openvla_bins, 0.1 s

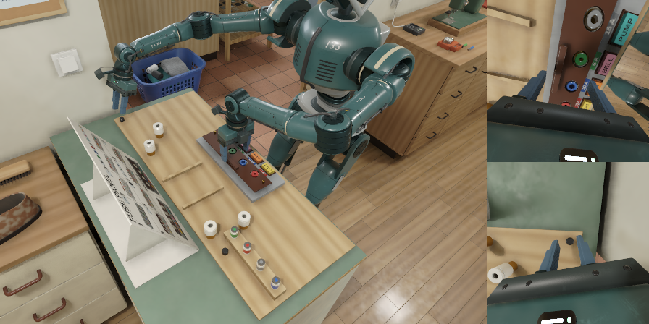R -466 -201 1265, -27 84 47, -78 -48 40, 33. L -27 -33 1126, -5 69 73, 79 -41 45, 79. Base. Camera 873, 5 -69 -73

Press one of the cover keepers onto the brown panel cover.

128 128 128 128 128 128 76 128 138 113 130 116 117 184 128 128 128
